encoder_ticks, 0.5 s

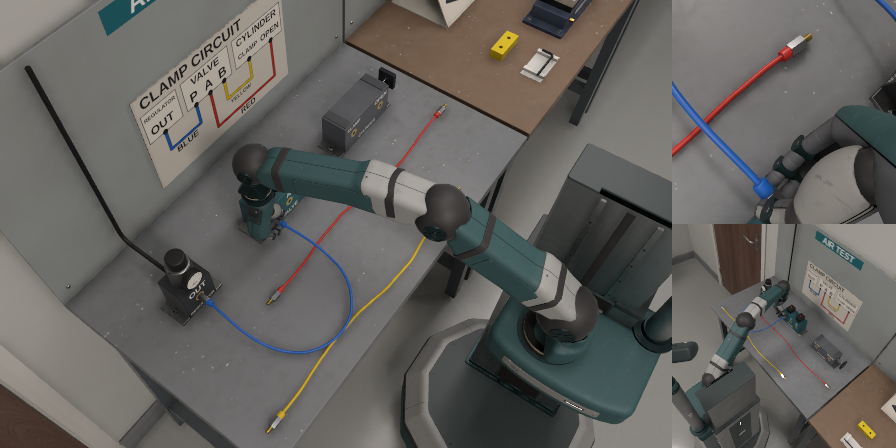R joints 75 47 52 80 -80, 193 -598 57, -60 -7 -80, 80 7 -60, 10, tips 17 35 124, 22 60 126, 4 60 126. Torso joints 482. Base. Camera 731 -56 1238, -43 -31 -85, -57 82 -1
2897,2583,2638,2962,1132,10,17,35,124,22,60,126,4,60,126,482,0,0,2048

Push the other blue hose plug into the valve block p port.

2898,2572,2656,2952,1137,0,17,51,118,21,47,121,4,53,123,482,0,0,2048
